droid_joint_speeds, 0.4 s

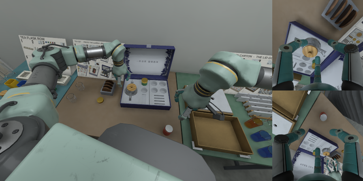R joints 91 30 -86 129 -128 111 132, 382 -84 271, 8 4 -100, -35 94 1, 76, tips 0 -47 147, 39 23 147, -39 23 147. L joints 76 49 -87 92 -130 99 91, 521 306 147, 1 0 -100, 22 98 0, 63, tips 0 40 147, 34 -20 146, -34 -20 147. Torso joints 463. Base. Head 22 52. Camera 96 29 691, 56 23 -80, 37 -93 0

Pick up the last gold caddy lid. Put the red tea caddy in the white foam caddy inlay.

[-0.23, -0.03, -0.23, 0.15, -0.35, -0.17, 0.00, 0.48, 0.000, 0.003, 0.001, 0.010, 0.005, 0.003, -0.010, 0.005, 0.003, -0.08, 0.50, 0.01, 0.35, 0.06, -0.10, -0.19, 0.55, 0.000, 0.000, 0.000, 0.000, 0.000, 0.000, 0.000, 0.000, 0.000, 0.000, 0.000, 0.000, 0.000, 0.00, 0.00]
